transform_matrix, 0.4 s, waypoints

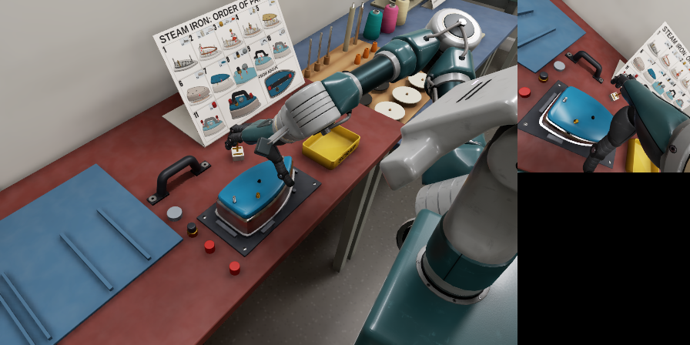R 429 -165 123, 0 0 -100, 99 -14 0, 96, tips 15 -36 107, 21 130 107, 4 130 108, -12 126 107, -31 124 85. Base. Camera 113 308 707, 38 -57 -72, -83 -56 0
matrix: 0.138 0.990 -0.001 0.429 0.990 -0.138 0.002 -0.165 0.002 -0.001 -1.000 0.123; gripper: 0.096; thumb: 0.015 -0.036 0.107; index: 0.021 0.130 0.107; middle: 0.004 0.130 0.108; ring: -0.012 0.126 0.107; little: -0.031 0.124 0.085
base: 0.000 0.000 0.000

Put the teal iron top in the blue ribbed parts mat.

matrix: 0.138 0.990 -0.001 0.430 0.990 -0.138 0.002 -0.164 0.002 -0.001 -1.000 0.117; thumb: 0.015 -0.023 0.117; index: 0.021 0.115 0.119; middle: 0.004 0.115 0.120; ring: -0.012 0.114 0.117; little: -0.028 0.111 0.098
